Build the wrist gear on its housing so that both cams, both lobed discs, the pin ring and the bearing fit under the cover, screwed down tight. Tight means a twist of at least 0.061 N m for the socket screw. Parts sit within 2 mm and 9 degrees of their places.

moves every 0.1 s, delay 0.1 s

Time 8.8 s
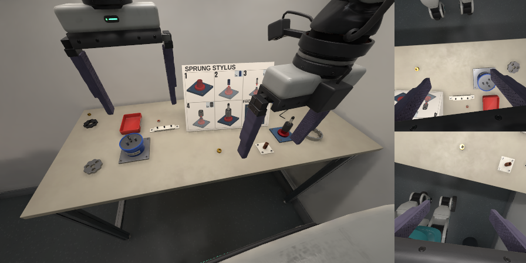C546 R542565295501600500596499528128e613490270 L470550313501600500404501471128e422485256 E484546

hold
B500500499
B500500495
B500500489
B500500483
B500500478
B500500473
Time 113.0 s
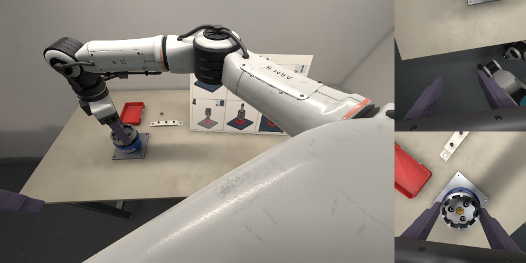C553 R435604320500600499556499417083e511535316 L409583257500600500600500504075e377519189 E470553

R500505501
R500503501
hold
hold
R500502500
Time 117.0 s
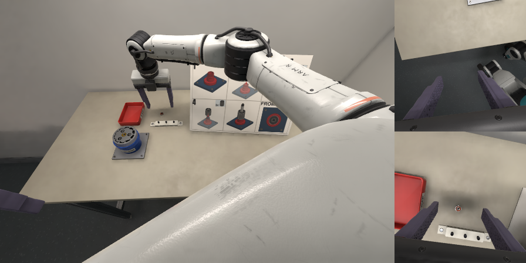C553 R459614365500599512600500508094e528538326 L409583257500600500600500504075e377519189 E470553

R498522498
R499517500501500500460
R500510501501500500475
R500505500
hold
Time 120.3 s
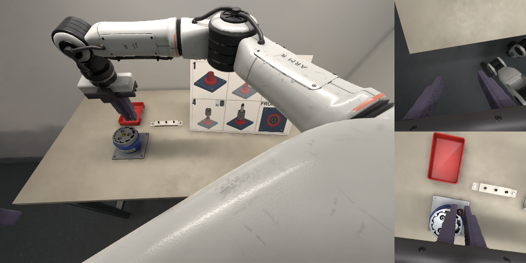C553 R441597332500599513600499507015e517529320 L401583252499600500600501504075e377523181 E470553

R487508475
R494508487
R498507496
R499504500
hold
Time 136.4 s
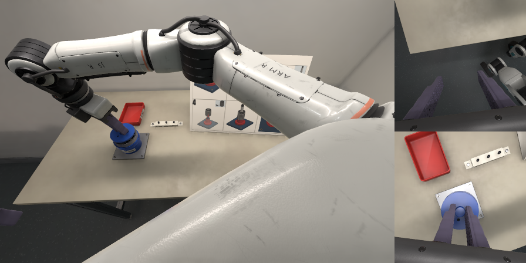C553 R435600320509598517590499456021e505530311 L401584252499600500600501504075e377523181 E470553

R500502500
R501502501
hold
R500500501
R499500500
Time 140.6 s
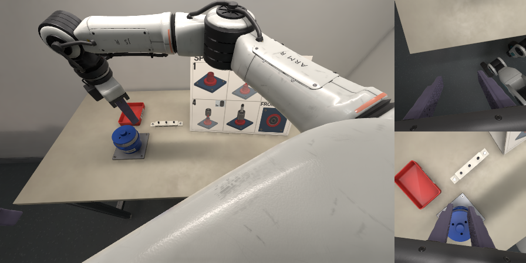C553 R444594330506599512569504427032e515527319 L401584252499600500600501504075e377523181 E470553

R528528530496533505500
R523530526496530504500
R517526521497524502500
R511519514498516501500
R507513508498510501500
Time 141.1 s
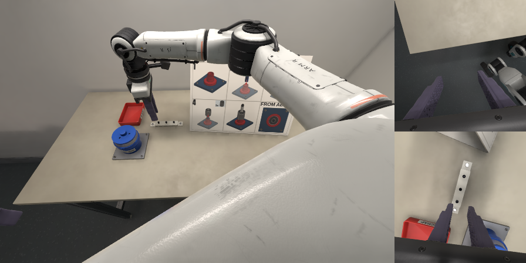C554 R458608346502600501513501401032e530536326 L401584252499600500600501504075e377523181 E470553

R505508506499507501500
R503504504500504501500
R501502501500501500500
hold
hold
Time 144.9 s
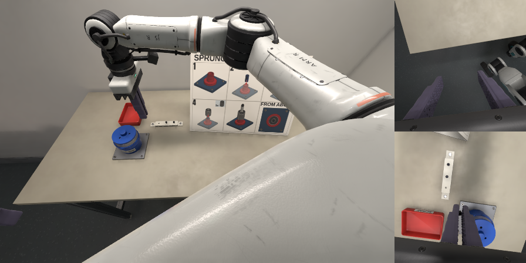C553 R450596333500600500504500400008e526531325 L401584252499600500600501504075e377523181 E470553

R478506465
R484510479
R492510491
R498509499
hold
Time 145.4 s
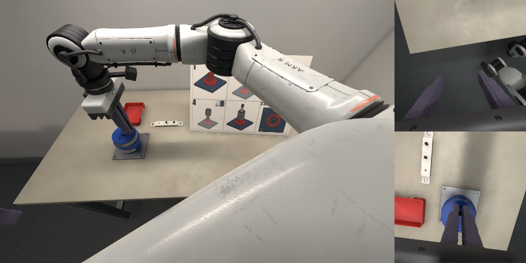C553 R442599320501600499504499400008e517532320 L401584252499600500600501504075e377523181 E470553

hold
R500500500
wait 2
R500502499
R500504499
R499504499
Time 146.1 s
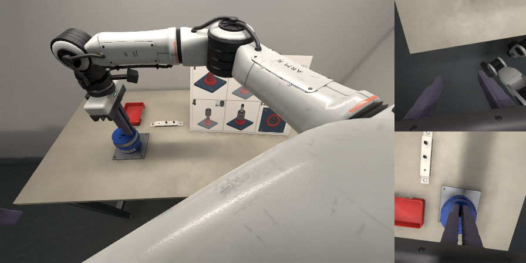C553 R442601320501600499504499400008e517533320 L401584252499600500600501504075e377523181 E470553

R500503500
hold
R502502501
R501502501
R500502502
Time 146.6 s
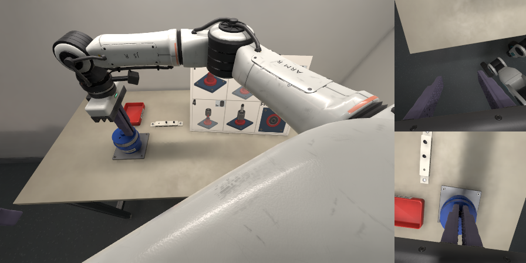C553 R442601320500600499504499400008e517533321 L401584252499600500600501504075e377523181 E470553

R498502501
hold
R499500498
hold
R501500499
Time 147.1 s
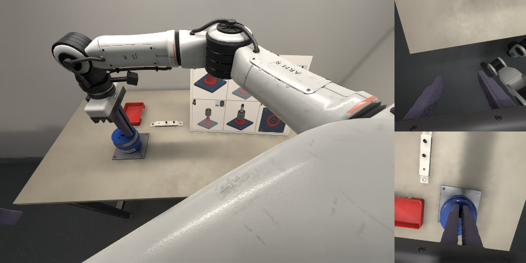C553 R441602319501600499504499400008e516533320 L401584252499600500600501504075e377523181 E470553

R502500499
R502500500
R502500501
R500501501
R499502501
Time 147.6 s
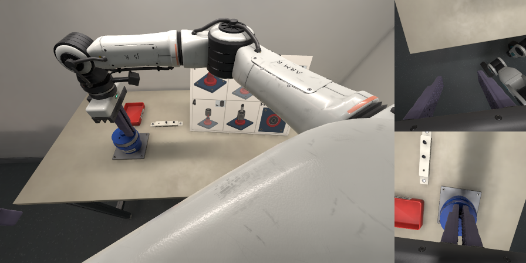C553 R442602319500600499504499400008e517534320 L401584252499600500600501504075e377523181 E470553

hold
hold
hold
R500501500
R499503500
hold
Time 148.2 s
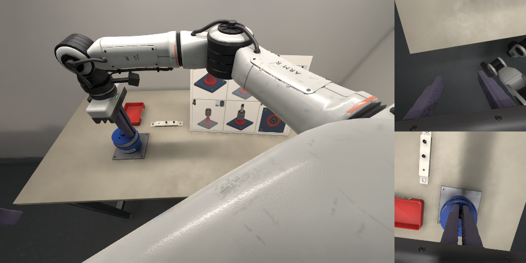C553 R442602320500600499504499400008e517534320 L401584252499600500600501504075e377523181 E470553

hold
R500501500500500500515
hold
R500502500
hold
hold
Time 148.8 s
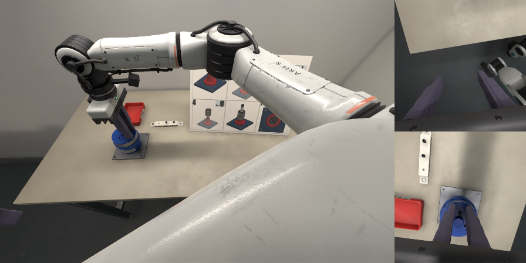C553 R442603320500600499504499400022e517534320 L401584252499600500600501504075e377523181 E470553

R501501500
hold
R501501499
R501500499
R500493499
R501484501500502500500
R505480507500512500500
R512482514500523500500
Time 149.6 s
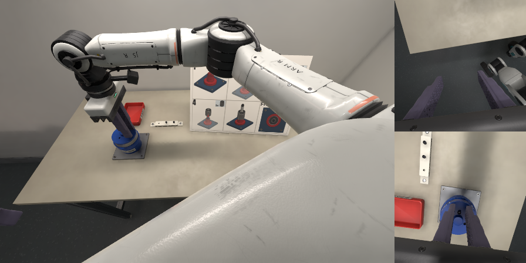C554 R442600319500600499503499400023e517532320 L401584252499600500600501504075e377523181 E470553

R518492522500533500500
R521504525500539500500
R524513525500542500500
R525517525500543500500
R524520524500542500500e522505508
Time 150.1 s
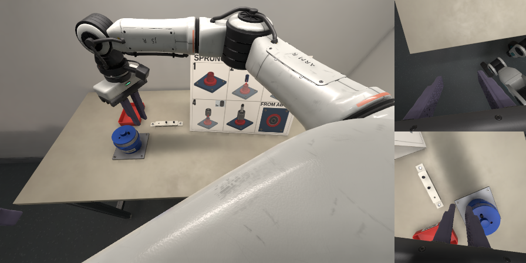C553 R452598331500600499443499418023e527531325 L401584252499600500600501504075e377523181 E470553

R522521523500541500500
R520519521500539500500
R518517519500534500500
R514513514500525500500
R510509510500517500500
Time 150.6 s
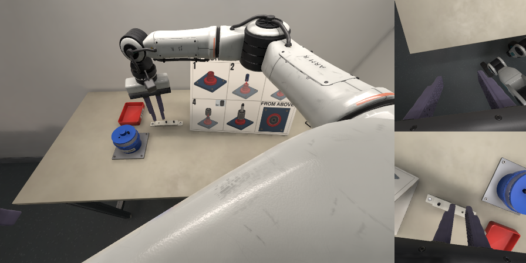C553 R463607342499600499404499473023e538535329 L401583252499600500600501504075e377522181 E470553

R506506506500511499500
R503504504500507499500
R501502501
hold
hold
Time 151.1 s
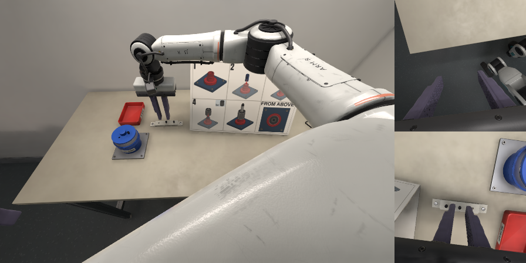C553 R467611346499600499400499499023e540536329 L401583252499600500600501504075e377522181 E470553

hold
R500508501
R500516501
R500518500
R499515500
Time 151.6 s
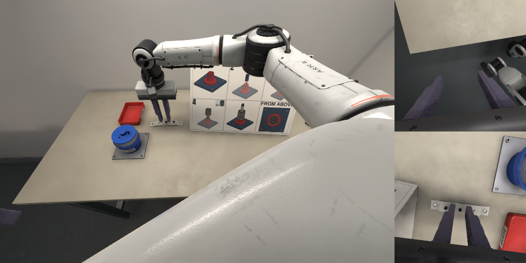C553 R467615346500600499400500498023e539538329 L401583252499600500600501504075e377523181 E470553

R499512500
R499508500
R500504500
hold
hold
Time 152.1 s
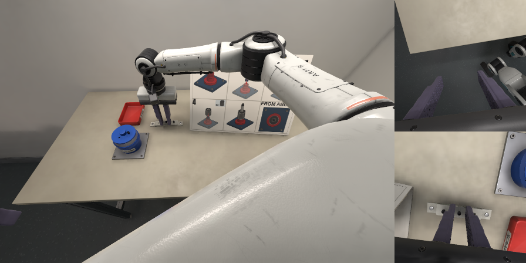C553 R467620346500600500400500498023e539541329 L401583252499600500600501504075e377522181 E470553

hold
R500500500500500500478
hold
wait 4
R500496500
R501489500
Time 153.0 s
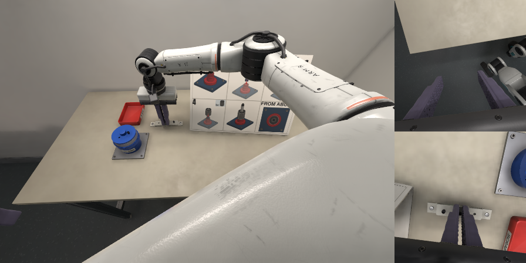C553 R467620346500600500400500498007e539541329 L401583252499600500600501504075e377522181 E470553

R501479499
R500470499
R499469500
R498474499500500500500
R498482498
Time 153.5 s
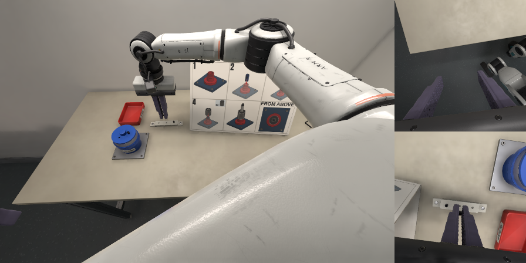C553 R467608346499600500400499498007e540535329 L401583252499600500600501504075e377523181 E470553

hold
R499499500
hold
hold
R492496493500503500500
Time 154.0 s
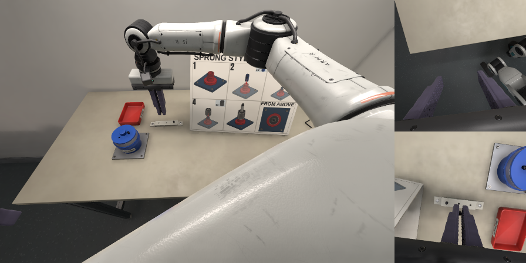C553 R466603346499600500400499498007e539533329 L401583252499600500600501504075e377522181 E470553

R483491485500507500500
R473485476500511500500
R465482468500515500500
R459483463500517500500
R456488460500518500500
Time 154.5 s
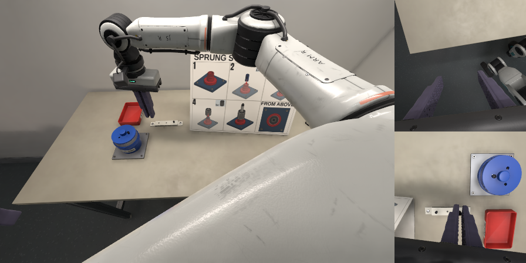C554 R455598336499600500401499515007e530530326 L401583252499600500600501504075e377522181 E470553

R456496460500518500500
R460503464500516501500
R471507473500512501500
R482509483500507501500
R492510492500503501500
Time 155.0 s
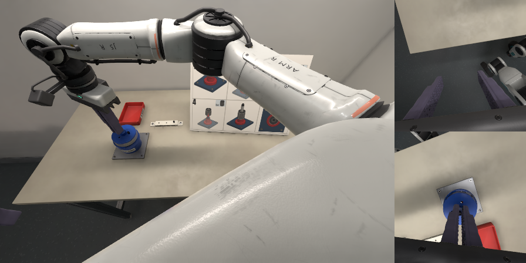C553 R434596316500600500410500544007e509529315 L401583252499600500600501504075e377522181 E470553

R498508498500501500500
R500505500
hold
hold
hold
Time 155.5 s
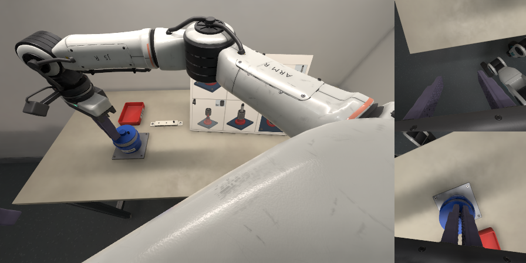C553 R432599314499600500411499546007e507531313 L401583252499600500600501504075e377522181 E470553

R501500499
R502500498
R502501499
R501502500
R500502499
hold
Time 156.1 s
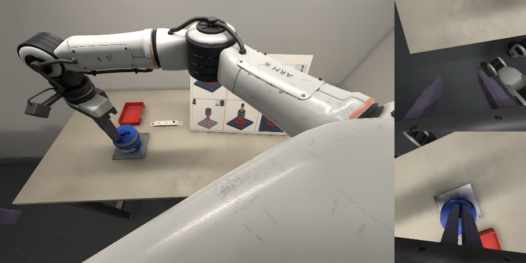C553 R433600313499600500411499546007e508531314 L401583252499600500600501504075e377523181 E470553

R501500499
R502500500
R502500501
R502500501
R500500501
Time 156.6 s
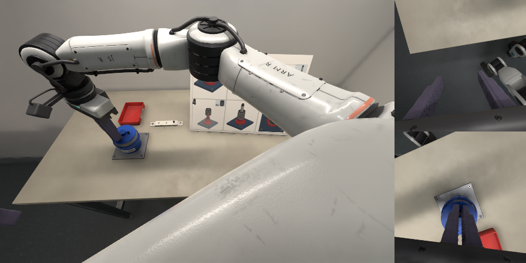C553 R433600313499600500411499546007e508531314 L401583252499600500600501504075e377523181 E470553

R499500501
R498500500
R498500499
R500501498
R501501497
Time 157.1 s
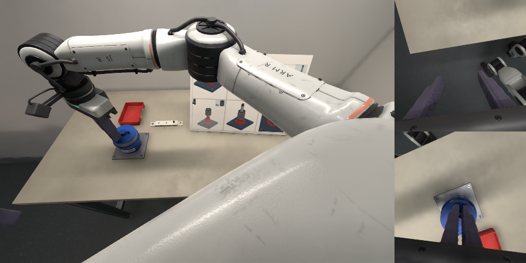C553 R433600313499600500411500546007e507531314 L401583252499600500600501504075e377522181 E470553

R501501499
R500501501
R500501502
hold
hold
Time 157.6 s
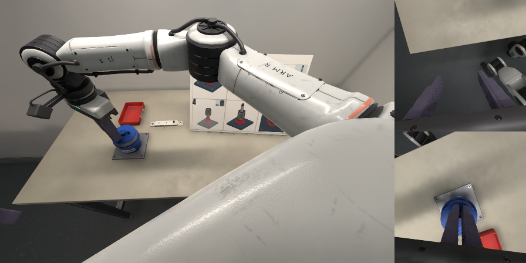C553 R433601313499600500411499546007e508531314 L401583252499600500600501504075e377522181 E470553

R500502500
R501504500
hold
hold
R502501499500500500515
R501501499
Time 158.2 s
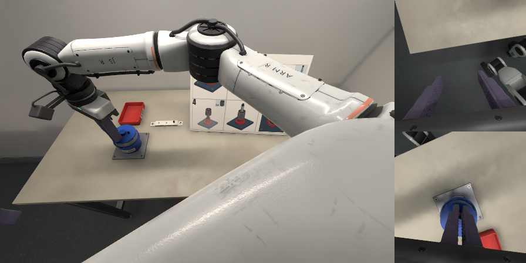C553 R433602313499600500411499546007e508532314 L401583252499600500600501504075e377522181 E470553

hold
hold
hold
hold
hold
hold
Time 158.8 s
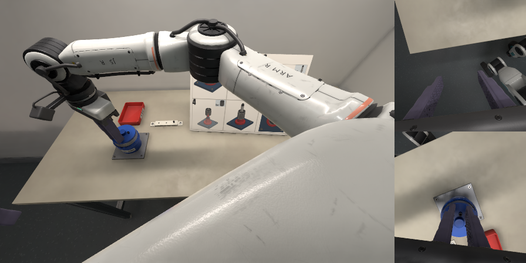C553 R433602313499600500411499546022e508532314 L401583252499600500600501504075e377523181 E470553

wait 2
R500498500
R500492500
R501485501500498499500
R507482506501486499500
R513484510501472499500
R519490515502462498500
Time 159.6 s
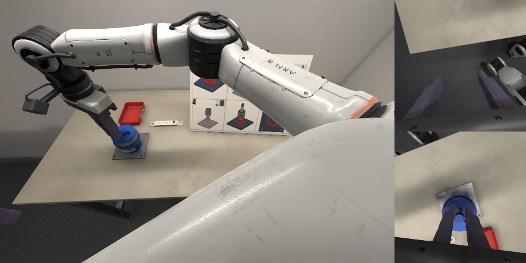C553 R434596314500600501407499538022e509529315 L401583252499600500600501504075e377523181 E470553

R521498516502457498500
R522500518502454497500
R522500519502454496500
R522500519501454496500
R522501518501454496500
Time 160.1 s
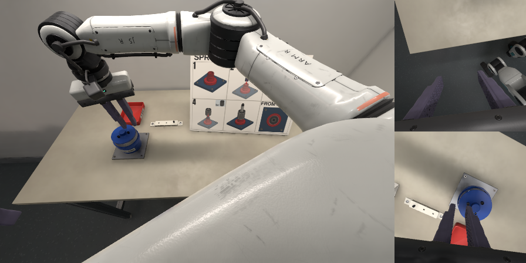C553 R445594323502600505409504459022e519527321 L401583252499600500600501504075e377523181 E470553

R522502519501454495500
R522504519501454495500
R522508520500455494500
R522512520500455493500
R521515519500454493500
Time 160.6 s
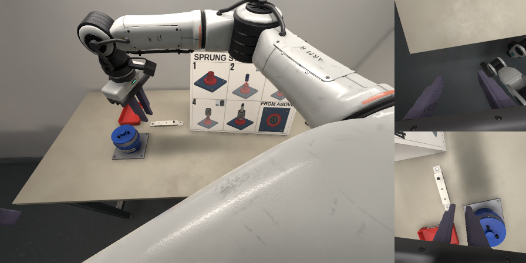C553 R457596334504599510473510404022e529528326 L401583252499600500600501504075e377523181 E470553

R520517517500454493500
R520517517500455493500
R521516518500456492500
R521515518499458492500e516502504
R519514516499462493500e515501503 Le500500500
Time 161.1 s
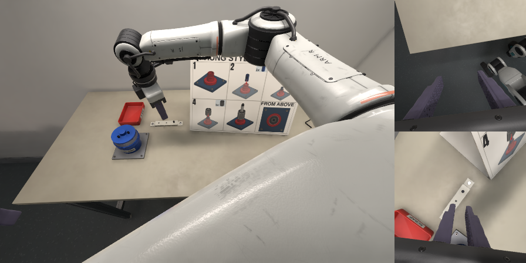C553 R468605344507599515557508418022e539531329 L401583252499600500600501504075e377523181 E470553

R514511512499471495500e511501502
R510507509500480496500
R506503505500488497500
R504503502500493498500
R502502501500496499500
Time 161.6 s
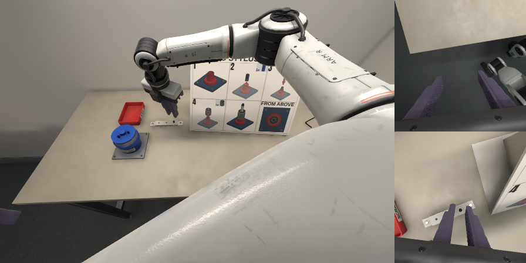C553 R476610350509598518589500455022e544532330 L401583252499600500600501504075e377522181 E470553

hold
hold
hold
R500508500
R500515500
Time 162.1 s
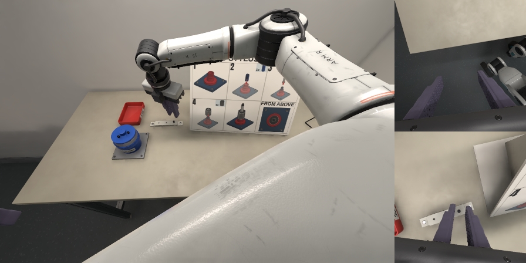C553 R476611350509598518591500458022e545532330 L401583252499600500600501504075e377522181 E470553

R501518499
R501516498
R501513498
R500508500
R500504500
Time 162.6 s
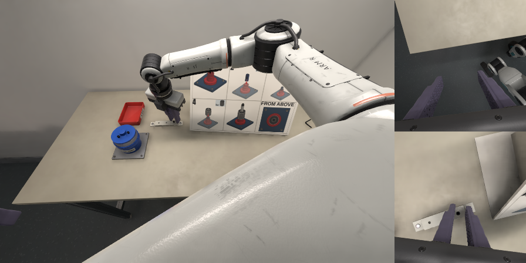C553 R477619350509598518591500458022e544536330 L401583252499600500600501504075e377522181 E470553

hold
hold
hold
R498500501
R497500502
hold
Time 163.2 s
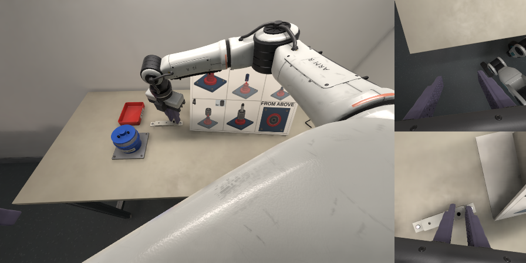C553 R476620350509598518591500458022e544536330 L401583252499600500600501504075e377522181 E470553

hold
R500500500
hold
R500500500500500500478
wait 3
R500499500
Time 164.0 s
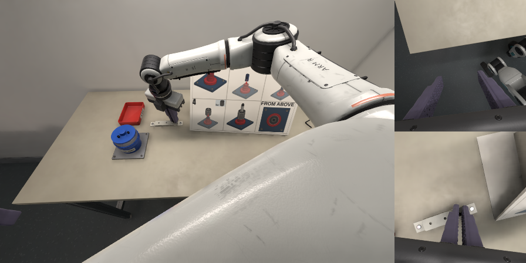C553 R476620350509598518591500458008e543536330 L401583252499600500600501504075e377522181 E470553

R500492500
R499484500
R498474500
R498468499
R496470498
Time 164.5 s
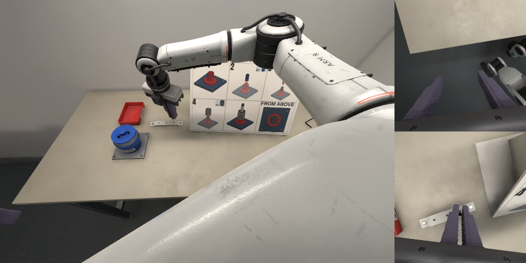C553 R475611350508598518591500458008e544533330 L401583252499600500600501504075e377522181 E470553

R494478497
R496488498
hold
hold
hold
hold
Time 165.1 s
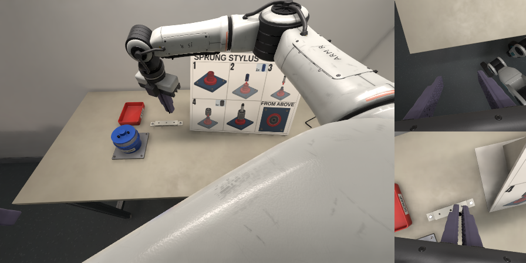C553 R474603349509598518591500458008e543529330 L401583252499600500600501504075e377522181 E470553

R490495495499494500500
R479490488499486500500
R467484481499478500500
R457482476499472500500
R450484472499467501500
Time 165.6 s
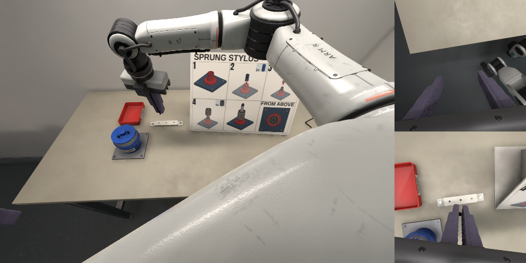C553 R463598343504598518598499482008e537527328 L401583252499600500600501504075e377522181 E470553

R447489470500464501500
R448495471501465501500
R451502473501468501500
R462507479501475501500
R474509486501484501500
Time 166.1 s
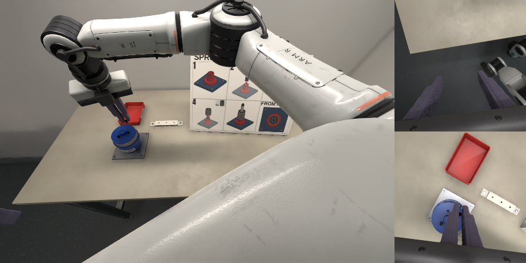C553 R436595327493598517590499544008e518527320 L401583252499600500600501504075e377522181 E470553

R487509494501492501500
R496509498
hold
hold
hold
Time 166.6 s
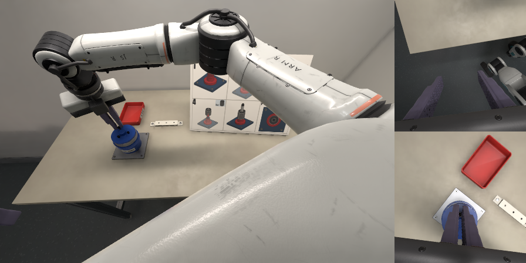C553 R431599325490598517585499553008e513529317 L401583252499600500600501504075e377522181 E470553

R500500500
hold
R501502501
R502503501
R502502501
R501502501
hold
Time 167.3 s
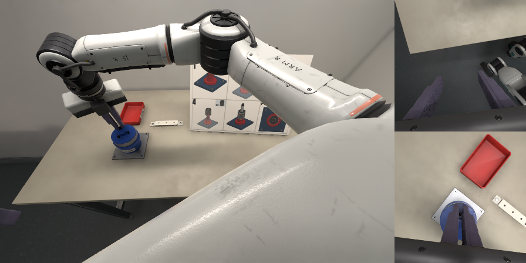C553 R431599325490598517585499553008e513530318 L401583252499600500600501504075e377522181 E470553

hold
R499502500
R499502499
R500502499
R501502499
R502502499
R502502500
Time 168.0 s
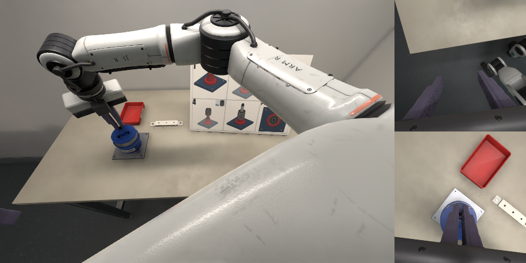C553 R431599325490598517585499553008e513530318 L401583252499600500600501504075e377522181 E470553

R501501502
R500500503
R499500502
hold
R500501500
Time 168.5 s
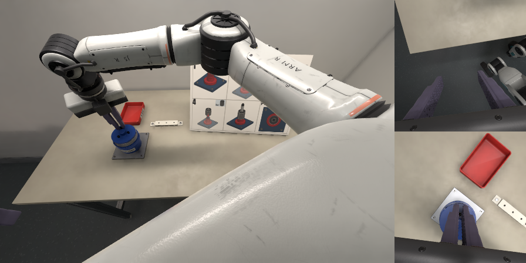C553 R431600325490598517585500553008e514530318 L401583252499600500600501504075e377522181 E470553

R500502499
hold
hold
hold
R500502500
R500504500
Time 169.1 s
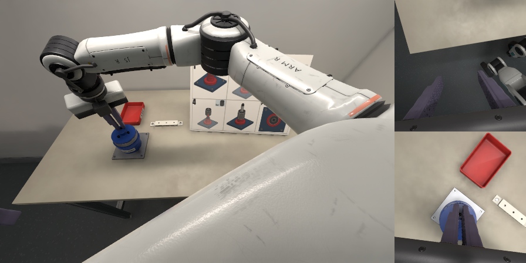C553 R431601325490598517585499553008e514530318 L401583252499600500600501504075e377522181 E470553

hold
hold
R501502500500500500519
hold
R500501500
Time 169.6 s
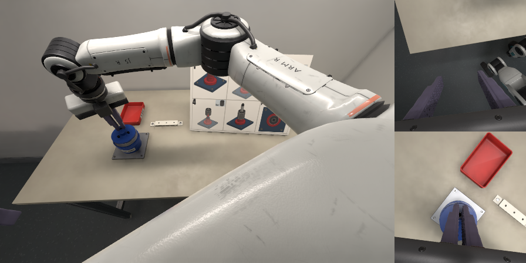C553 R431601325490598517585500553007e514531318 L401583252499600500600501504075e377522181 E470553

R500501500
hold
hold
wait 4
R501494501
R501484501
